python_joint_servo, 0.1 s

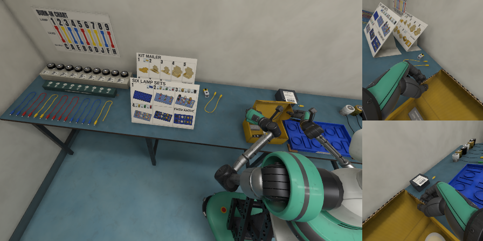R joints 23 29 -42 115 -16 -73 128, 552 -102 976, 69 47 -55, 54 -84 -3, 0, tips 16 41 124, 19 56 125, 2 53 125, -12 50 121, -27 49 109. L joints 16 19 -37 116 -30 -80 127, 536 118 975, 77 -33 -55, -37 -93 3, 0, tips 17 -39 124, 22 -54 126, 5 -52 124, -12 -48 121, -27 -49 109. Torso joints 316. Base. Camera -142 527 1746, 58 2 -82, 10 -99 5
right.servo_j([0.405, 0.506, -0.731, 2.012, -0.287, -1.271, 2.240])
right.gripper.move(0.000)
right.move_thumb(0.016, 0.041, 0.124)
right.move_index(0.019, 0.056, 0.125)
right.move_middle(0.002, 0.053, 0.125)
right.move_ring(-0.012, 0.050, 0.121)
right.move_little(-0.027, 0.049, 0.109)
left.servo_j([0.279, 0.329, -0.640, 2.027, -0.519, -1.403, 2.215])
left.gripper.move(0.000)
left.move_thumb(0.017, -0.039, 0.124)
left.move_index(0.022, -0.054, 0.126)
left.move_middle(0.005, -0.052, 0.124)
left.move_ring(-0.012, -0.048, 0.121)
left.move_little(-0.027, -0.049, 0.109)
torso.move(0.316)
base.move(0.000, 0.000, 0.000)

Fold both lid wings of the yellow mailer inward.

right.servo_j([0.402, 0.531, -0.722, 2.012, -0.231, -1.213, 2.220])
right.move_thumb(0.017, 0.040, 0.124)
right.move_index(0.020, 0.057, 0.125)
right.move_middle(0.001, 0.054, 0.125)
right.move_ring(-0.012, 0.052, 0.121)
right.move_little(-0.027, 0.050, 0.109)
left.servo_j([0.271, 0.357, -0.627, 2.043, -0.468, -1.356, 2.195])
left.move_thumb(0.017, -0.039, 0.123)
left.move_index(0.022, -0.055, 0.126)
left.move_middle(0.005, -0.053, 0.124)
left.move_ring(-0.012, -0.049, 0.121)
left.move_little(-0.027, -0.051, 0.109)
